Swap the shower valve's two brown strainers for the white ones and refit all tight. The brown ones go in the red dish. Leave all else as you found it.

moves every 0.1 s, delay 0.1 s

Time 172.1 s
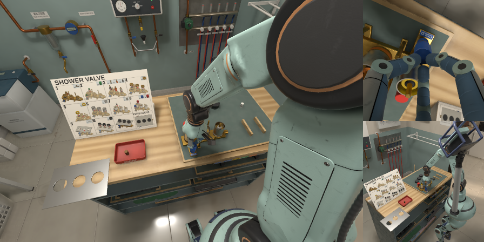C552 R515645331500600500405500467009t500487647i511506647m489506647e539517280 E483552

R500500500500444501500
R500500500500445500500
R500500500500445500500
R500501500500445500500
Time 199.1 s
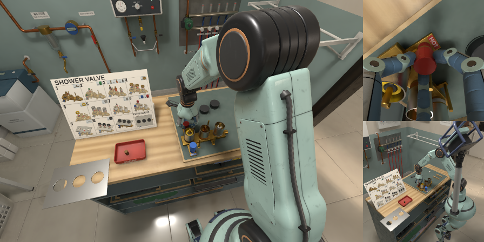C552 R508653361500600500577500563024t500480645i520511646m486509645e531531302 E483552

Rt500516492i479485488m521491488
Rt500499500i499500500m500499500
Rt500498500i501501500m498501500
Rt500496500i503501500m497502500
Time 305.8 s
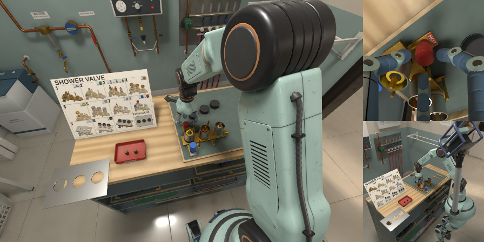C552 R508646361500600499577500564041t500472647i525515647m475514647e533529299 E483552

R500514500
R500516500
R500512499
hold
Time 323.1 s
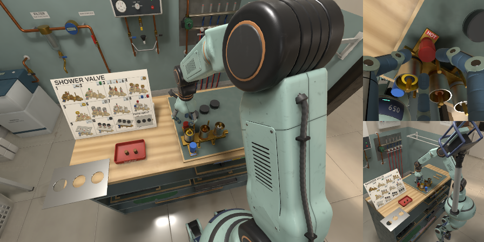C552 R506641360500600500596500529039t500472647i524514647m476514646e533527296 E483552

R467491477504458496500t500503499i496498499m503498499
R465495476504459496500t500507498i491495497m508495497
R466497476504462496500t500496502i504502502m496502502
R466497476504462496500t500496502
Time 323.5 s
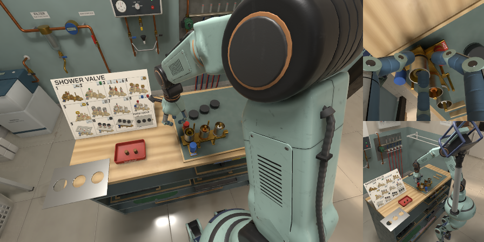C552 R493634351504600507567492574026t500478645i518510645m482510644e530522288 E483552

R466497475503462497500
R466497475503462497500
R466496476503462497500
R466496476504462497500
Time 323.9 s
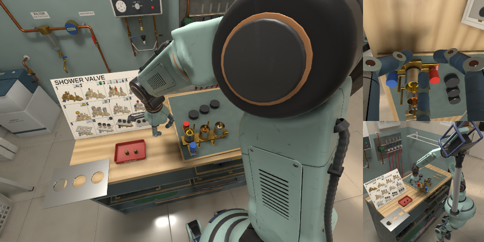C552 R479633341504599515517485597034t500474647i522512646m478512646e526521282 E483552

R467497476504463497500
R467497476503463497500
R466498476504463495500
R465500475505464492500
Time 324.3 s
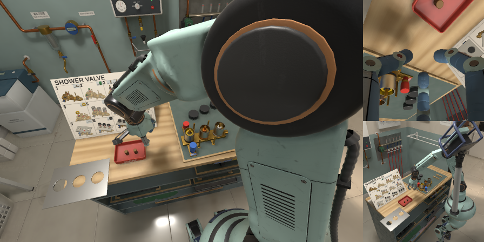C552 R462631329498597522455479587035t500474647i522513646m478512646e521520276 E483552

R463501473507464489500
R463502473508466487500
R463503474509467486500
R464503474510468486500
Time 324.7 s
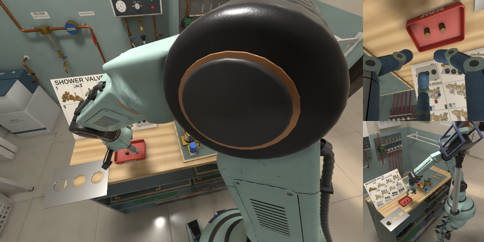C552 R446631318501595533414484549035t500474647i522513646m478512646e511523272 E483552

R463503473510467486500
R463503473510466485500
R463504473510466485500
R463504473510467486500
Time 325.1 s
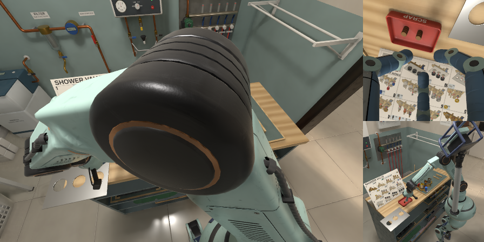C552 R430632307501588547400502500035t500474647i522513646m478513646e499529266 E483552

R464504474510466486500
R465503474510467485500
R466506473511468484500
R469512472514468483500
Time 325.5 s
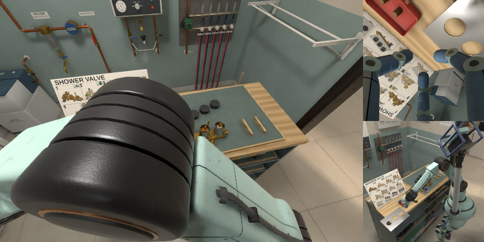C552 R415634296494580559415527455035t500474647i522513646m478513646e488536258 E483552

R476521473518473481500
R483528473523480480500
R487535472526484479500
R490538472528485479500
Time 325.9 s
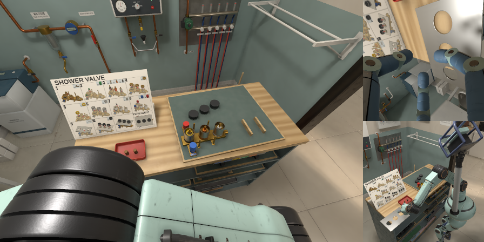C552 R406641286491566574444559441035t500474647i522513646m478512646e478546249 E483552

R492538473528485479500
R493538473529485479500
R493537476528486480500
R494537480527487482500
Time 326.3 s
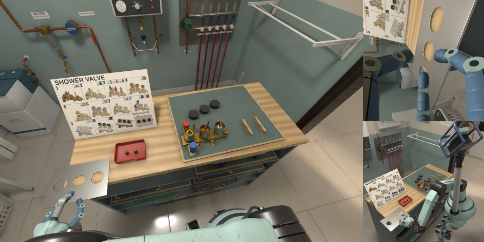C552 R401656275489534593480591464035t500474647i522513646m478512646e465572235 E483552

R495533489523490487500
R496527500517495495500
R498518506510499501500
hold
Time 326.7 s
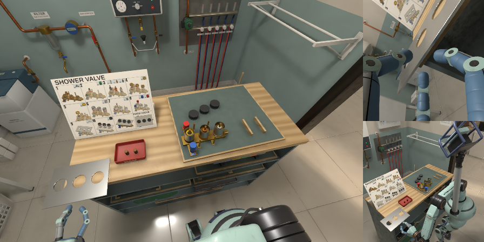C552 R399669269480504598502600496035t500474647i522513646m478512646e460598228 E483552

hold
R501500500500499500500
hold
hold
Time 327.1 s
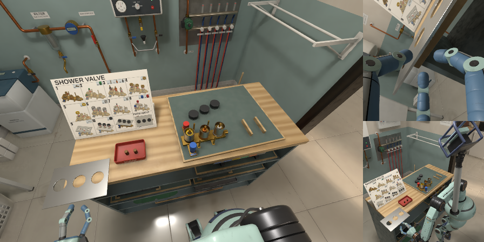C552 R399671270480500598500600500035t500474647i522513646m478512646e460602228 E483552

R497500510
R495500519
R493500525
R493501525
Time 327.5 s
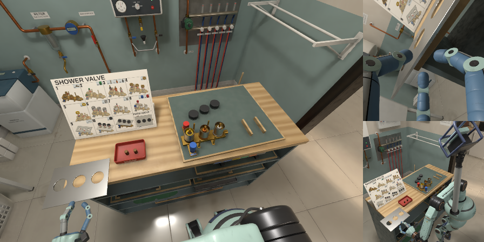C552 R398671274480500598500600500035t500474647i522513646m478512646e460602231 E483552

R494505522
R496508517
R498506509
hold
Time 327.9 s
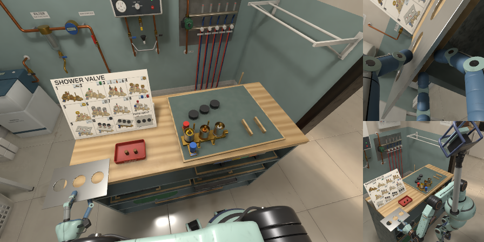C552 R395673284480500598500600500035t500474647i522513646m478512646e459604236 E483552

hold
R500500500i496498500m504498500
hold
Ri496498500m504498500
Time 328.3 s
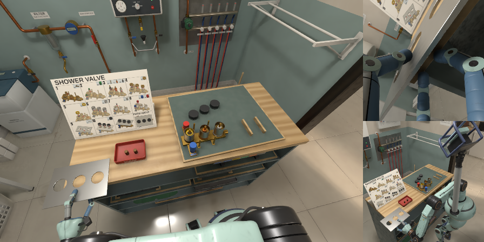C552 R395673284479500598500600500033t500473647i520512647m479512647e459605237 E483552

Ri496498500m504498500
Ri496498500m504498500
Ri496498500m504498500
Ri496497500m504497500
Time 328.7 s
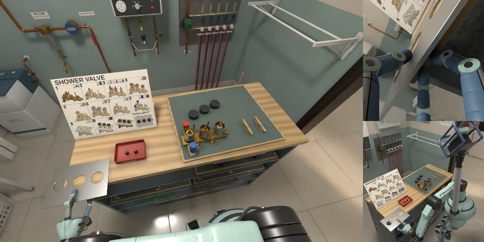C552 R395673284479500598500600500026t500473647i516509647m484509647e459605237 E483552

Ri496497500m504497500
Ri496497500m504497500
Ri495498500m505498500
Ri495498500m505498500
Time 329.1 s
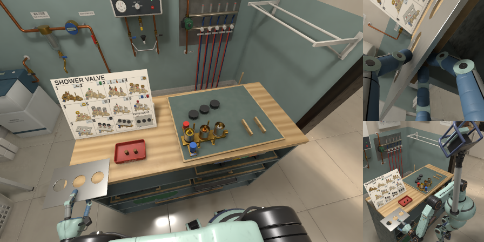C552 R395673284479500598500600500018t500473647i511506647m489506647e459605237 E483552

Ri495497500m505498500
Ri495497500m505497500
Rt500502499i499499499m501499499
Rt500510497i490494493m510494493
Rt500521491i477487481m523487481
